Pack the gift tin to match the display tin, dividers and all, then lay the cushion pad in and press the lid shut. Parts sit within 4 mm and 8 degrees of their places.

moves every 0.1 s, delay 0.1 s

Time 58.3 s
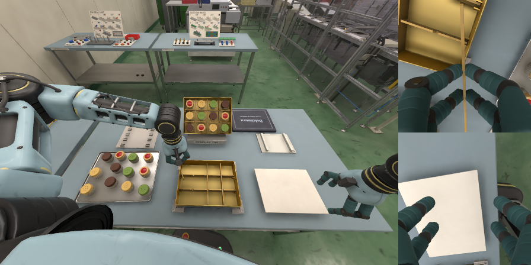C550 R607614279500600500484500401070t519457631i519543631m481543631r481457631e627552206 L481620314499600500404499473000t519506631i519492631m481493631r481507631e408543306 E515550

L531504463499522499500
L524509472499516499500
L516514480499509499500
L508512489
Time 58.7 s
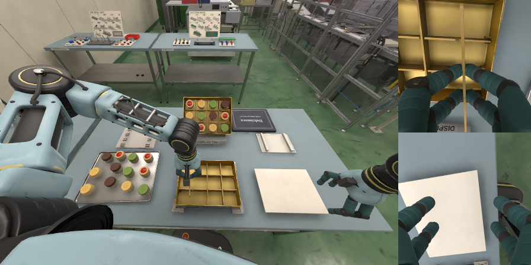C550 R607614279500600500484500401070t519457631i519543631m481543631r481457631e627552206 L492621301499600500400499498000t519506631i519492631m481493631r481507631e421543313 E515550

L503507494500501499500
hold
hold
hold
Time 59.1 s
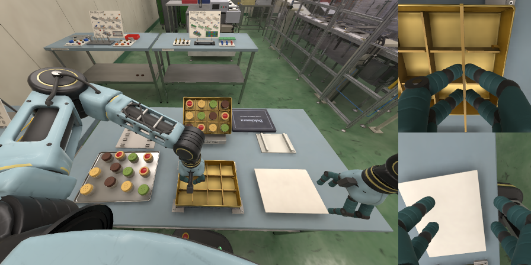C550 R607614279500600500484500401070t519457631i519543631m481543631r481457631e627552206 L495624298500600500400500501000t519506631i519492631m481493631r481507631e424544314 E515550

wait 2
L498499500
L498500500
L498500500
hold
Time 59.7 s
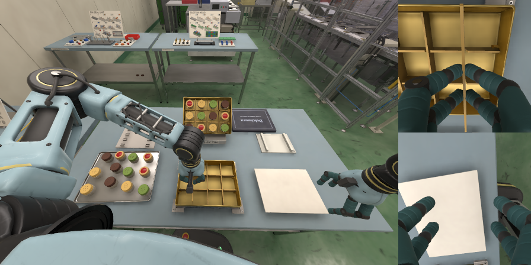C550 R607614279500600500484500401070t519457631i519543631m481543631r481457631e627552206 L494624298500600500400500501000t519506631i519492631m481493631r481507631e424544314 E515550

hold
L499505499500502500500
L499512499500504500500
L498518499e505506502
L498520499
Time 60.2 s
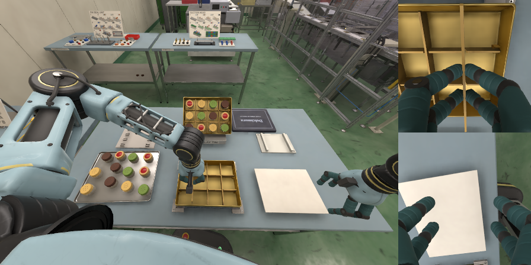C550 R607614279500600500484500401070t519457631i519543631m481543631r481457631e627552206 L494626299500600500400500503000t519506631i519492631m481493631r481507631e424545314 E515550

L499519500
L499518499
L499516499
L499515499
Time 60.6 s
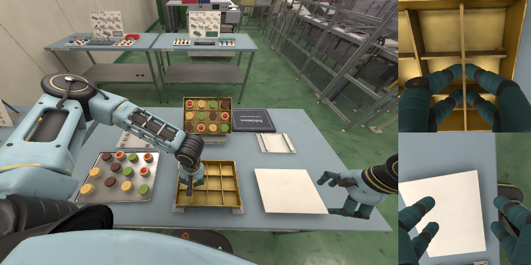C550 R607614279500600500484500401070t519457631i519543631m481543631r481457631e627552206 L494633299500600500400500505000t519506631i519492631m481493631r481507631e426548315 E515550

L499510499
hold
hold
hold
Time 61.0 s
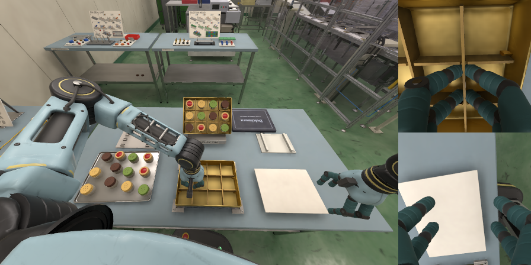C550 R607614279500600500484500401070t519457631i519543631m481543631r481457631e627552206 L494637298500600500400500505000t519506631i519492631m481493631r481507631e427550315 E515550

Lt500491496i500515492m500514493r500487493
Lt500497499i500505498m500505498r500495498
Lt500501500i500499500m500499500r500501500
Lt500503500i500497500m500497500r500503500
Lt500505500i500495500m500495500r500505500
Lt500517500i500484500m500484500r500516500
Lt500515500i500487500m500486500r500513500
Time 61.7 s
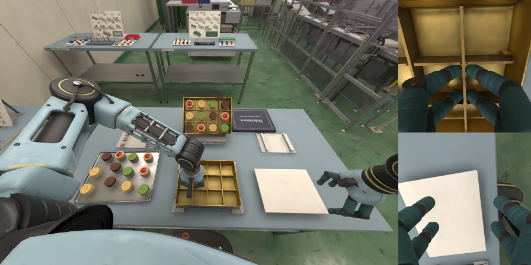C550 R607614279500600500484500401070t519457631i519543631m481543631r481457631e627552206 L494637298500600500400500505004t519509631i519489631m481490631r481510631e427550315 E515550

Lt500510500i500492500m500490500
hold
Lm500499500
hold
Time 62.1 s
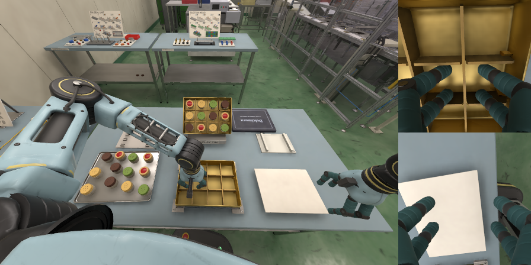C550 R607614279500600500484500401070t519457631i519543631m481543631r481457631e627552206 L494637298500600500400500505030t519523631i519477631m481477631r481523631e427550315 E515550

L499498500
L499496500
L499487500
L497477500
L491469504500498500500
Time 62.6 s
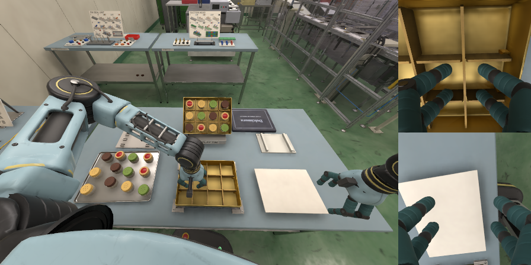C550 R607614279500600500484500401070t519457631i519543631m481543631r481457631e627552206 L494634299500600500400500505030t519523631i519477631m481477631r481523631e426550315 E515550

L485467508500494500500
L481475512500488500500e474485489
L480484512500482500500
L479493513500478500500
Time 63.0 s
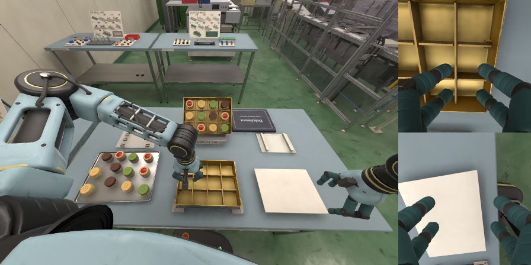C550 R607614279500600500484500401070t519457631i519543631m481543631r481457631e627552206 L490624302500600500400500496030t519523631i519477631m481477631r481523631e419544312 E515550

L478496513500477501500
L476498515500477501500
L475499516500477501500
L474499517500477500500
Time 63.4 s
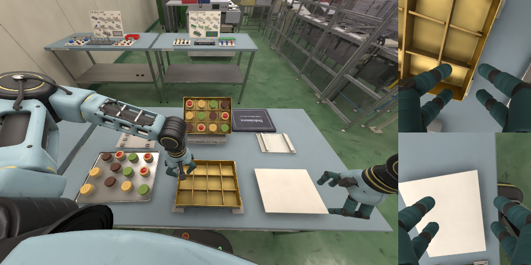C550 R607614279500600500484500401070t519457631i519543631m481543631r481457631e627552206 L482623307500600500405500469030t519523631i519477631m481477631r481523631e411544308 E515550

L473500517500477500500
L473500517500477500500
L473500517500477500500
L473499517501477501500
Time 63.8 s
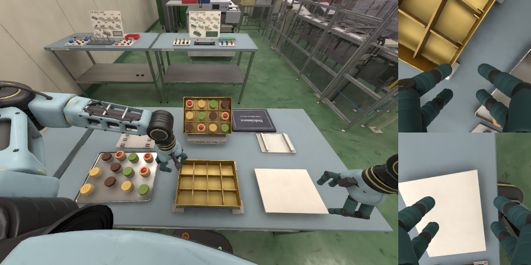C550 R607614279500600500484500401070t519457631i519543631m481543631r481457631e627552206 L473623313500600499417500444030t519523631i519477631m481477631r481523631e402545302 E515550

L473499517501477501500e483501484
L474500517501477501500
L474500517500477500500
L473500517500477500500
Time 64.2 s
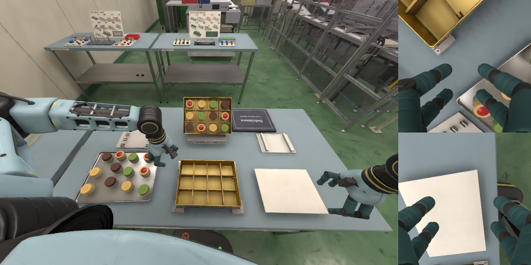C550 R607614279500600500484500401070t519457631i519543631m481543631r481457631e627552206 L464623319500600500436500423030t519523631i519477631m481477631r481523631e395547296 E515550

L473499517500477500500
L473500517500477501500
L474500516500477501500
L475500516501477501500
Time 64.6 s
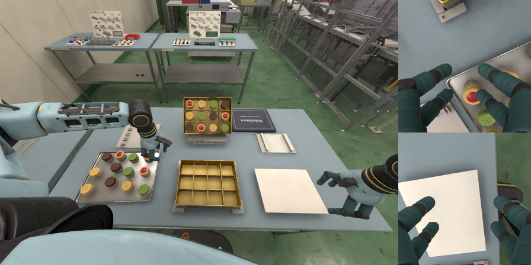C550 R607614279500600500484500401070t519457631i519543631m481543631r481457631e627552206 L455623325500600499460499408030t519523631i519477631m481477631r481523631e390548290 E515550

L476500515501477500500
L479500513501478500500
L481501511500479500500
L483502511500484501500
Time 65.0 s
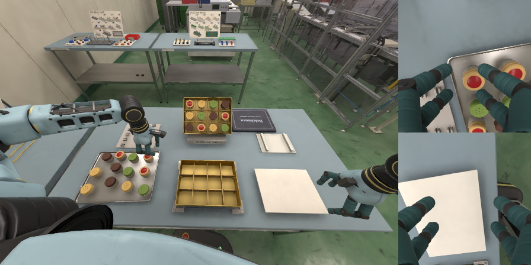C550 R607614280500600500484500401070t519457631i519543631m481543631r481457631e627552206 L447623330501600500487500401030t519523631i519477631m481477631r481523631e387550286 E515550

L483503511500490501500
L488503507
L494501503501498500500
L498500500
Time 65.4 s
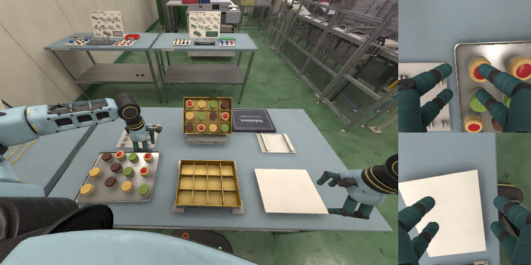C550 R607614279500600500484500401070t519457631i519543631m481543631r481457631e627552206 L442624333500600499498499400030t519523631i519477631m481477631r481523631e387550284 E515550

hold
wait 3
L501499499
hold
hold
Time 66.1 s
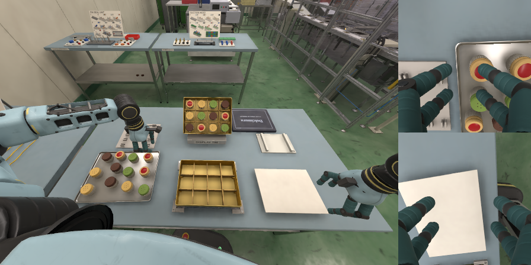C550 R607614279500600500484500401070t519457631i519543631m481543631r481457631e627552206 L442624334500600500499500400030t519523631i519477631m481477631r481523631e386551284 E515550

hold
hold
B496499500
B484496500
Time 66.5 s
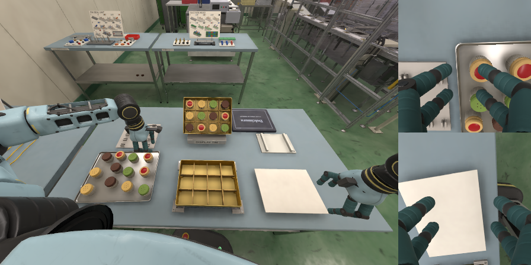C550 R607614279500600500484500401070t519457631i519543631m481543631r481457631e627552206 L442624334500600500499500400030t519523631i519477631m481477631r481523631e386550284 E515550

L500499497 B468493500
B456490500
B451489500
B455489500
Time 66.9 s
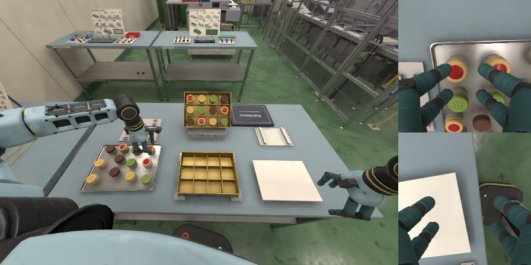C550 R607614278500600500484500401070t519457631i519543631m481543631r481457631e627552207 L442624332500600500499500400030t519523631i519477631m481477631r481523631e386551285 E515550

B467492500
B484496500
hold
hold
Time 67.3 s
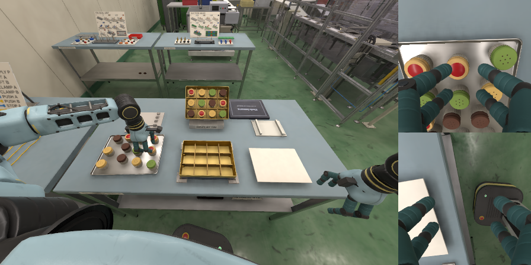C550 R607614281500600501484501401070t519457631i519543631m481543631r481457631e627552208 L442624335500600501499501400030t519523631i519477631m481477631r481523631e386551287 E515550

hold
hold
hold
hold
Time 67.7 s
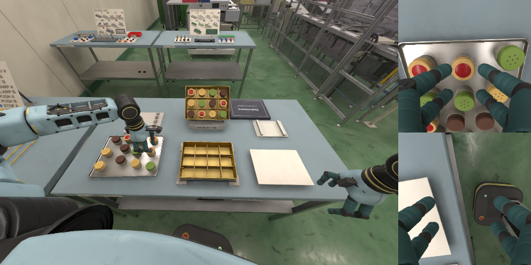C550 R607614279500600500484500401070t519457631i519543631m481543631r481457631e627552205 L442624333500600500499500400030t519523631i519477631m481477631r481523631e386550284 E515550

hold
hold
hold
hold
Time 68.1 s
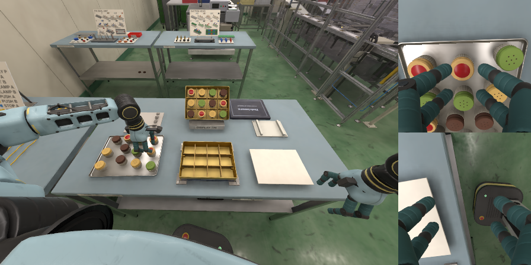C550 R607614279500600500484500401070t519457631i519543631m481543631r481457631e627552206 L442624333500600500499500400030t519523631i519477631m481477631r481523631e386550284 E515550

hold
L500510500t500501500i500498500m500499500r500501500
L500521502
L499528502
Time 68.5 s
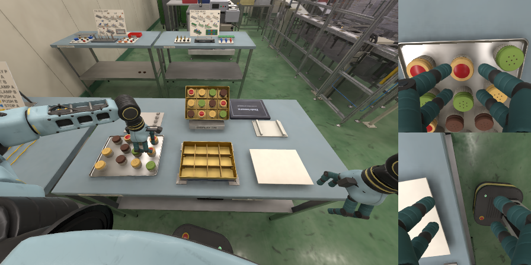C550 R607614280500600500484500401070t519457631i519543631m481543631r481457631e627552206 L442626334500600500499500400032t519524631i519476631m481477631r481524631e387551285 E515550

L499526502
L499517500
hold
hold
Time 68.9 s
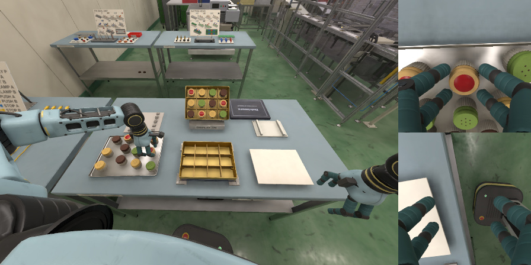C550 R607614279500600500484500401070t519457631i519543631m481543631r481457631e627552206 L442634334500600500499500400033t519524631i519475631m481476631r481524631e388552287 E515550

L500500499
hold
Lt500494500i500505500m500506500r500495500
hold
Lt500494500i500505500m500506500
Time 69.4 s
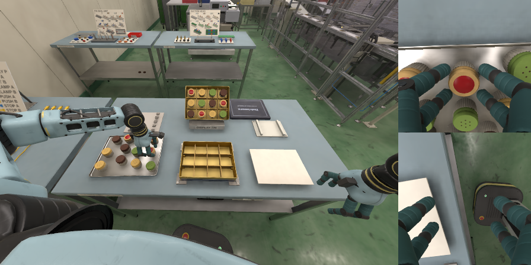C550 R607614279500600500484500401070t519457631i519543631m481543631r481457631e627552206 L442634334500600500499500400031t519523631i519476631m481477631r481523631e388552287 E515550

Lt500494500i500505500m500506500r500495500
Lt500499500i500505500m500501500
Lt500497499i500503499m500504499r500498500
Lt499494497i500508497m500510496r500493497
